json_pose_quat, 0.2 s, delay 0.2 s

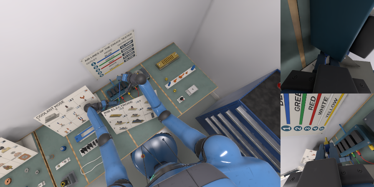R 712 26 279, 60 54 -59, -17 -64 -75, 16. L 625 152 45, -7 -87 -49, 9 -50 86, 16. Base. Camera 242 20 1157, 32 -9 -94, -41 -91 -5
{"right": {"position": [0.712, 0.026, 0.279], "rotation": [0.374, -0.867, 0.207, -0.256], "gripper": 0.016}, "left": {"position": [0.625, 0.152, 0.045], "rotation": [0.502, 0.863, 0.022, -0.052], "gripper": 0.016}, "base": [0.000, 0.000, 0.000]}

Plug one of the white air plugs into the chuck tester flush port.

{"right": {"position": [0.712, 0.025, 0.279], "gripper": 0.000}, "left": {"position": [0.624, 0.152, 0.046], "rotation": [0.502, 0.863, 0.021, -0.052], "gripper": 0.027}}
